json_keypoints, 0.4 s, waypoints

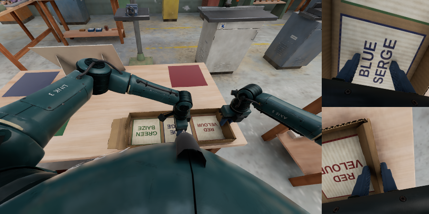R 469 -251 32, 0 1 -100, 25 -97 -1, 22. L 407 -18 15, 0 0 -100, 97 24 0, 60. Base. Head 10 52. Camera 101 14 564, 61 11 -79, 17 -98 0
{"right": {"points": [469.1, -252.4, 151.9, 463.3, -230.9, 32.1, 473.7, -271.7, 31.7]}, "left": {"points": [407.0, -17.4, 134.8, 446.0, -7.9, 14.8, 368.1, -27.1, 14.8]}, "base": [0.0, 0.0, 0.000], "head": [0.175, 0.907]}

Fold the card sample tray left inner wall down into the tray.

{"right": {"points": [470.2, -253.2, 146.5, 464.9, -234.2, 26.6, 474.6, -272.0, 26.5]}, "left": {"points": [407.8, -17.0, 123.9, 446.7, -7.4, 3.8, 368.8, -26.7, 3.9]}, "base": [0.1, 0.0, 0.000], "head": [0.173, 0.907]}
